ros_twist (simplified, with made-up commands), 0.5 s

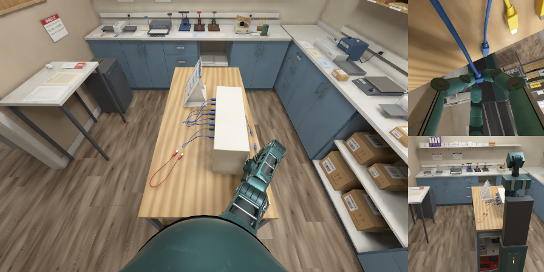R 379 -199 77, -68 25 -69, -71 -46 53, 15, tips 0 -9 152, 16 9 155, -17 10 152. Base. Head 0 50. Camera 107 0 809, 64 0 -77, 0 -100 0

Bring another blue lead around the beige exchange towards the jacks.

twist: {linear: {x: 0.000, y: 0.000, z: 0.021}, angular: {x: 0.00, y: 0.00, z: 0.00}}
gripper: {position: 0.000}
thumb: {thumb_x: 0.000, thumb_y: 0.000, thumb_z: 0.000}
index: {index_x: 0.000, index_y: 0.000, index_z: 0.000}
middle: {middle_x: 0.000, middle_y: 0.000, middle_z: 0.000}
cmd_vel: {linear: {x: 0.000, y: 0.000}, angular: {z: 0.000}}
head: {pan: 0.00, tilt: 0.00}
